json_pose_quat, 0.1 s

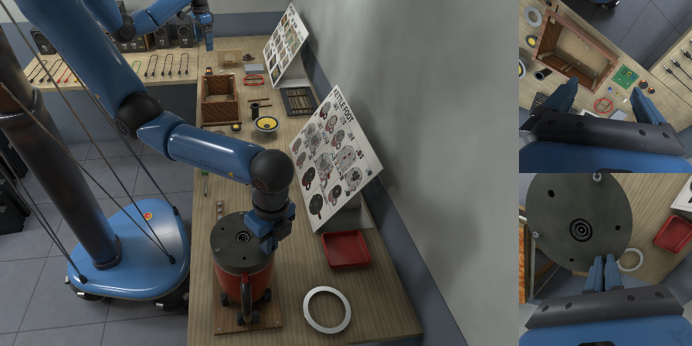R 395 -664 232, 0 0 -100, 95 32 0, 8. L 520 309 270, 0 0 -100, -16 99 0, 94. Base. Camera 229 -1019 841, 27 66 -70, 93 -38 0
{"right": {"position": [0.395, -0.664, 0.232], "rotation": [0.001, -0.585, -0.811, 0.001], "gripper": 0.008}, "left": {"position": [0.520, 0.309, 0.270], "rotation": [0.000, 0.080, -0.997, 0.000], "gripper": 0.094}, "base": [0.000, 0.000, 0.000]}

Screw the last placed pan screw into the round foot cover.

{"right": {"position": [0.396, -0.664, 0.232], "rotation": [-0.003, -0.769, -0.639, 0.000], "gripper": 0.000}, "left": {"position": [0.521, 0.309, 0.270]}}
